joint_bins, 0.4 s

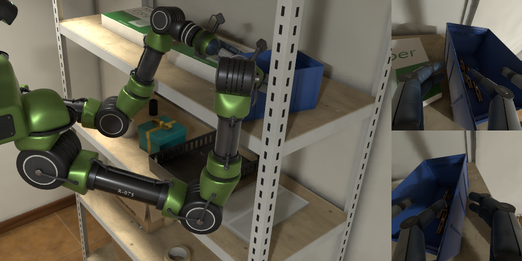R joints 45 68 109 88 -105 111, 581 -438 1472, 89 4 -45, -2 -99 -13, 43, tips 0 -30 146, 12 30 146, -12 30 146. L joints -40 74 85 33 -88 102, 619 -299 1472, 74 -49 -46, -49 -86 13, 44, tips 0 30 145, 12 -31 147, -12 -31 146. Torso joints 589. Camera -239 -1150 1933, 55 67 -49, 78 -62 3

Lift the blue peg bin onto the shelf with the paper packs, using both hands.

128 132 127 129 128 130 97 128 127 128 128 127 128 128 127 128 128 131 127 128 126 129 96 128 129 128 128 128 128 128 128 128 128
